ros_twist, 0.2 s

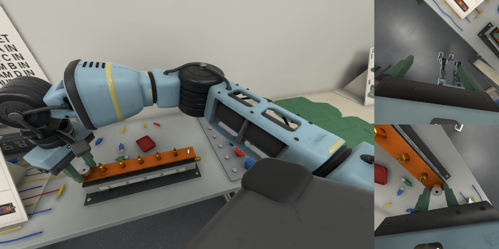R 526 15 105, 0 0 -100, -60 80 0, 34. L 399 290 291, 0 0 -100, 0 -100 0, 110. Base. Head -40 40. Camera 189 -55 442, 59 -49 -64, -64 -77 0

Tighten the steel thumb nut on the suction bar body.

right_twist: {linear: {x: 0.000, y: 0.002, z: 0.001}, angular: {x: 0.01, y: 0.01, z: 2.08}}
right_gripper: {position: 0.034}
left_twist: {linear: {x: 0.000, y: 0.000, z: 0.000}, angular: {x: 0.00, y: 0.00, z: 0.00}}
left_gripper: {position: 0.110}
cmd_vel: {linear: {x: 0.000, y: 0.000}, angular: {z: 0.00}}
head: {pan: 0.00, tilt: 0.00}
